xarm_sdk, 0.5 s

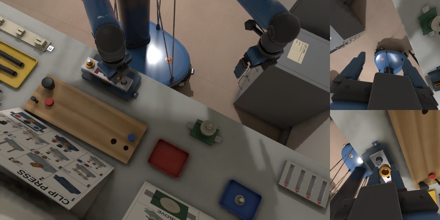R 412 -228 154, 0 0 -100, 44 -90 1, 29. L 553 187 203, 0 0 -100, 0 -100 0, 94. Base. Camera 812 -277 1011, -26 17 -95, 36 93 7
right.set_servo_cartesian([411.8, -228.4, 154.0, 179.7, 0.0, 26.1])
right.set_gripper_position(258)
left.set_servo_cartesian([553.3, 186.7, 203.3, -180.0, 0.0, 0.0])
left.set_gripper_position(850)
base.move(0.0, 0.0, 0.0)

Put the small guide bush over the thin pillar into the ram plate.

right.set_servo_cartesian([407.4, -209.9, 152.4, 180.1, -0.1, 26.1])
right.set_gripper_position(184)
left.set_servo_cartesian([553.4, 186.5, 203.3, -180.0, 0.0, 0.0])
base.move(0.1, 0.1, 0.0)
